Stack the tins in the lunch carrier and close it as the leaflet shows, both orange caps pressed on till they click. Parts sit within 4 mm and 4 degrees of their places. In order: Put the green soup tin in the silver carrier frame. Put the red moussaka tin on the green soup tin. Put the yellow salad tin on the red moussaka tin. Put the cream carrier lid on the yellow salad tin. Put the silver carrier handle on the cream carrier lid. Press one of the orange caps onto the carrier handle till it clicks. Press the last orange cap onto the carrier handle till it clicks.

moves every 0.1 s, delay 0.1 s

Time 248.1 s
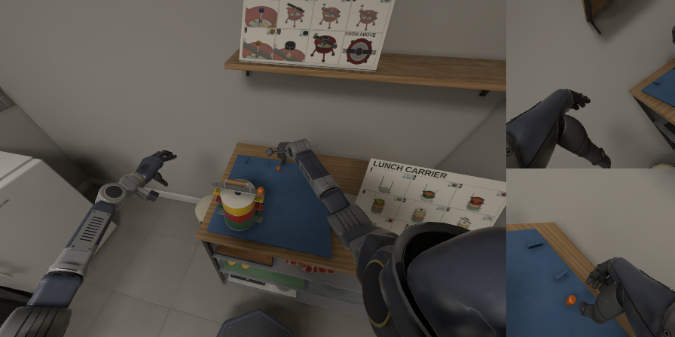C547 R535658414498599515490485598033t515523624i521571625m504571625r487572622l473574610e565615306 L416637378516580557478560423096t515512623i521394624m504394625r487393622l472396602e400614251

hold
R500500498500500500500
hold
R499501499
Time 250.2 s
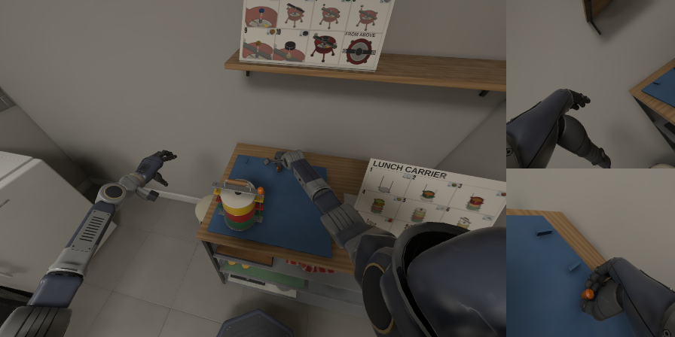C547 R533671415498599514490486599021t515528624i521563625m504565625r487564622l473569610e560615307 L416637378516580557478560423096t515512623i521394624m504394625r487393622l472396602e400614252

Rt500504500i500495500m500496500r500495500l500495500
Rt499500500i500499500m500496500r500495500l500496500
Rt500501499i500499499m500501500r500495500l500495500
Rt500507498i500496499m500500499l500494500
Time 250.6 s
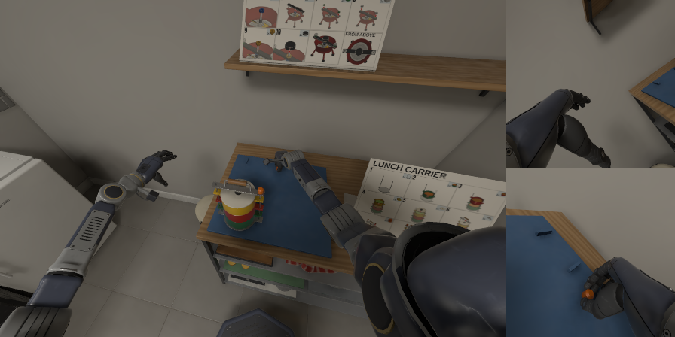C547 R533671415498599514490486598015t515530625i521560626m504561625r487557622l473562609e560615307 L416637378516580557478560423096t515512623i521394624m504394625r487393622l472396602e400614252

Rt501513496i499493498m500498499
R500498498t501514496i499492498m500496499
R500495498
R500491499m500495498
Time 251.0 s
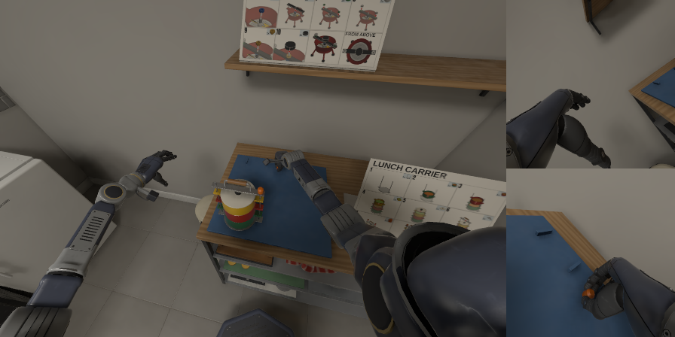C547 R533671415498599514490486599011t515534623i521558625m504562625r487555622l473557609e560615307 L416637378516580557478560423096t515512623i521394624m504394625r487393622l472396602e400614252

R500484499m500494498
R500477499t501511497i500494498m500493497
R501478499
R501483499t501512496i500493497
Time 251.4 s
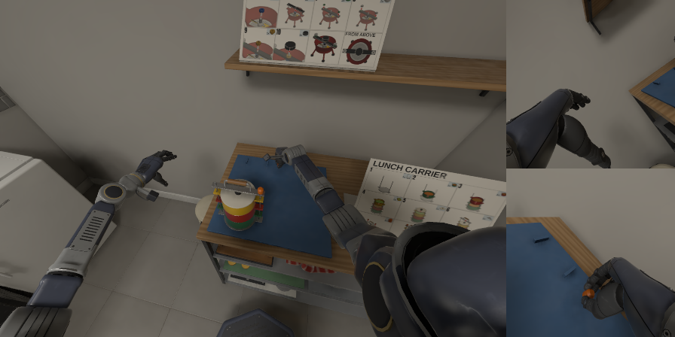C547 R533663415498599514490485598011t515534624i521557625m503561625r487555622l473557609e562615307 L416637378516580557478560423096t515512623i521394624m504394625r487393622l472396602e400614252

R500490499t501513496
hold
hold
hold
hold
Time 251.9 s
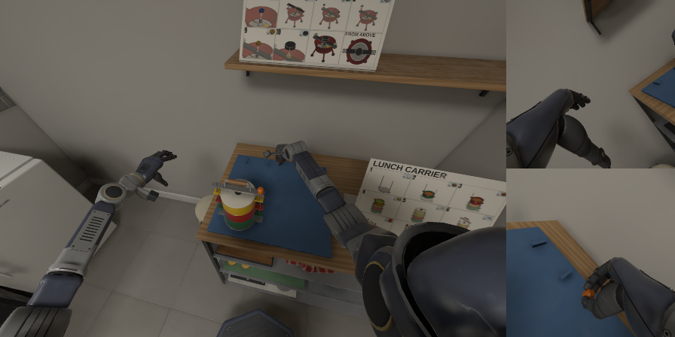C547 R533660415498599514490486599011t515533624i522557625m503561625r487555622l473557609e562614307 L416637378516580557478560423096t515512623i521394624m504394625r487393622l472396602e400614252

R496494494
R490487488501500500500e503504495
R482480480502500500500e503508490
R476474473503500500500
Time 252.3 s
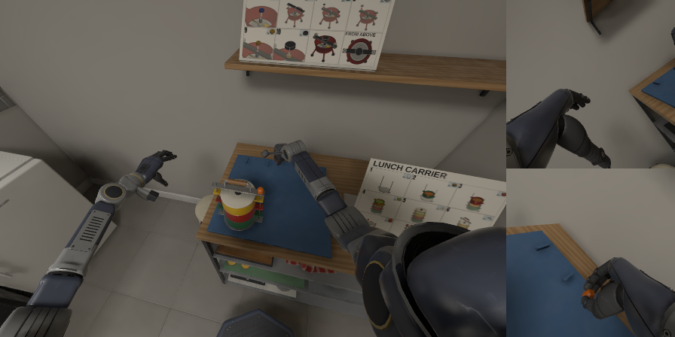C547 R529657411499599515490485598011t515533624i522557625m503561625r487555622l473557609e563615305 L416637378516580557478560423096t515512623i521394624m504394625r487393622l472396602e400614252

R472470469504500500500
R469469468506500501500
R468470468507500501500
R468470468508500501500
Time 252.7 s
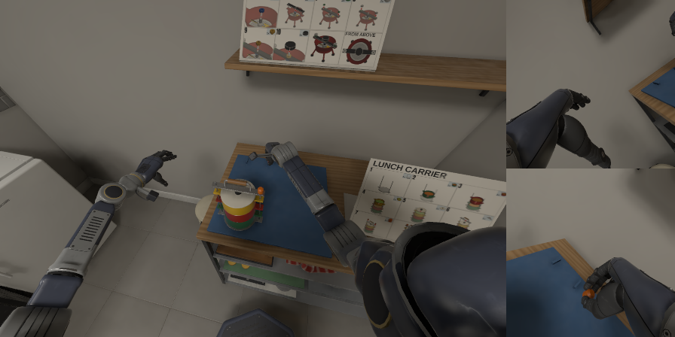C547 R517644399498597523491476597011t515533624i522557625m503561625r487555622l473557609e562622298 L416636378516580557478560423096t515512623i521394624m504394625r487393622l472396602e400614252

R468470468509500501500
R468469468509500501500e492506492
R468468469508500500500
R469468471506500500500
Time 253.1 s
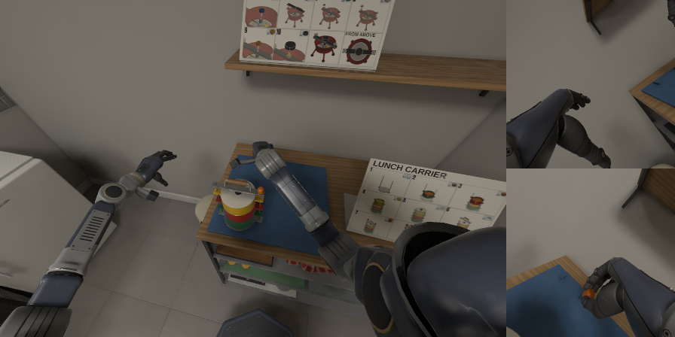C547 R503630386496593536491463593011t515533624i522557625m503561625r487555622l473557609e558626292 L416637378516580557478560423096t515512623i521394624m504394625r487393622l472396602e400614252

R469469472
R468469472
R467471471496500500500
R466474469493500500500
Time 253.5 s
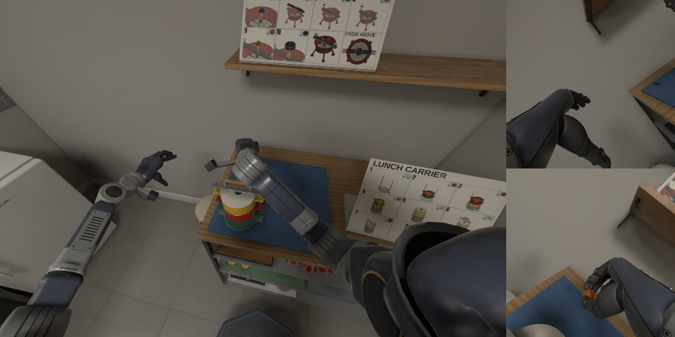C547 R488616374496592539491460591011t515533624i522557625m503561625r487555622l473557609e552624297 L416637378516580557478560423096t515512623i521394624m504394625r487393622l472396602e400614252

R464481467489500499500e470478528
R464489466487500498500e467477523
R467501468487500498500e469484512
R472512471488499499500
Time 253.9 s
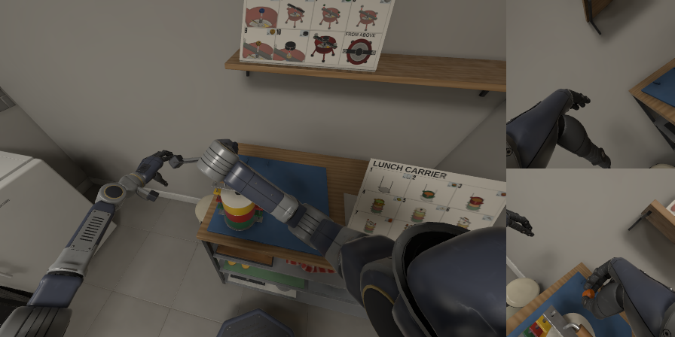C547 R473610359498597524491476597011t515534624i522557625m503561625r487555622l473557609e539616307 L416637378516580557478560423096t515512623i521394624m504394625r487393622l472396602e400614252

R484517482492499500500m501493497
R495517493497500500500
R501511499
hold
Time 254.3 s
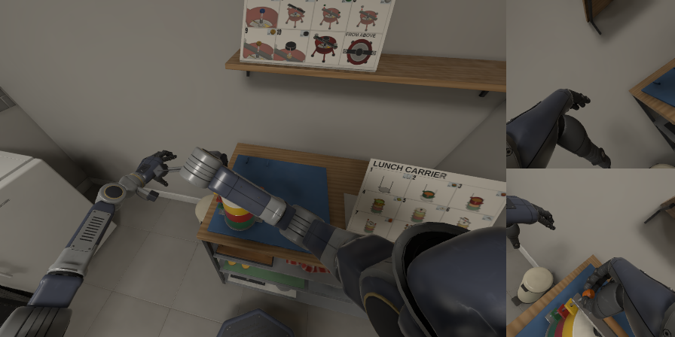C547 R466617352499599514491486599011t515533624i522557625m504561625r487555622l473557609e533615307 L416637378516580557478560423096t515512623i521394624m504394625r487393622l472396602e400614252

hold
hold
R501503499
R502507498
R502508499
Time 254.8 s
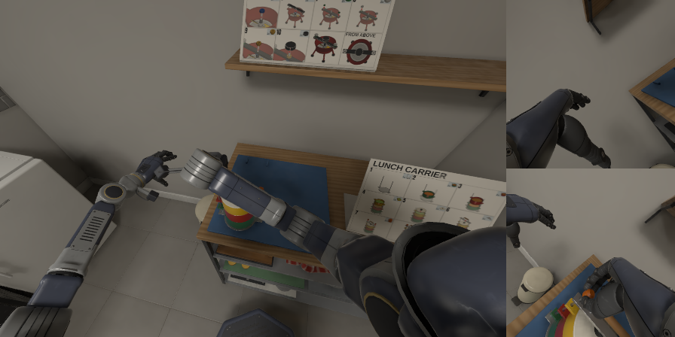C547 R466618353499599515491485598011t515533624i522557625m504561625r487555622l473557609e533616306 L416637378516580557478560423096t515512623i521394624m504394625r487393622l472396602e400614252

R502508499
R502507499
R501507499
hold
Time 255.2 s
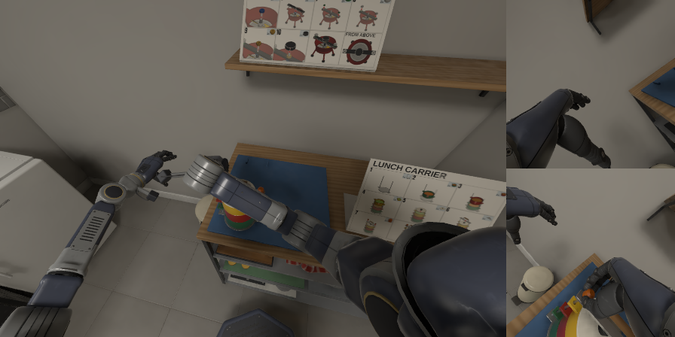C547 R467622352499599515491485598011t515533624i522557625m504561625r487555622l473557609e534618304 L416637378516580557478560423096t515512623i521394624m504394625r487393622l472396602e400614252

hold
hold
R501500499t501517494i499490497m501491496
R501501499t501518494
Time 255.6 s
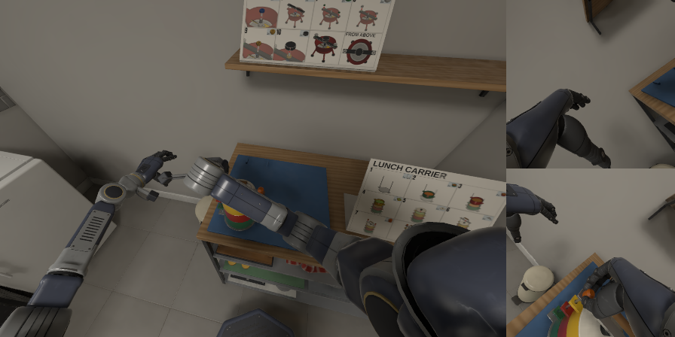C547 R467623352499599515491485598011t515534624i522557625m504561625r487555622l473557609e535618303 L416637378516580557478560423096t515512623i521394624m504394625r487393622l472396602e400614252

R501503499
R501505499t502518494
R501507499
R501508499
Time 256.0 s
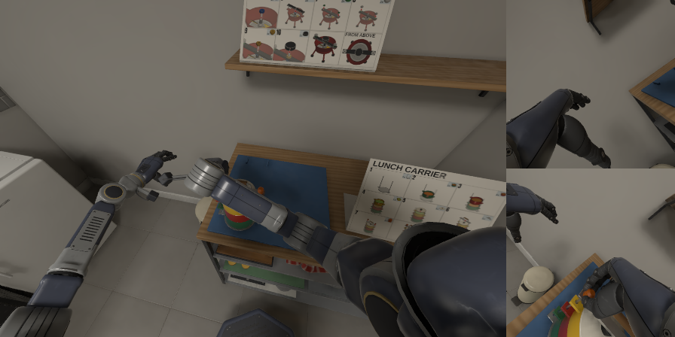C546 R466624353498599515491485598010t515534624i522557625m504561625r487555622l473557609e535619303 L416637378516580557478560423096t515512623i521394624m504394625r487393622l472396602e400614252

R502508499
R502505499
R502501499m501489496
R502498499
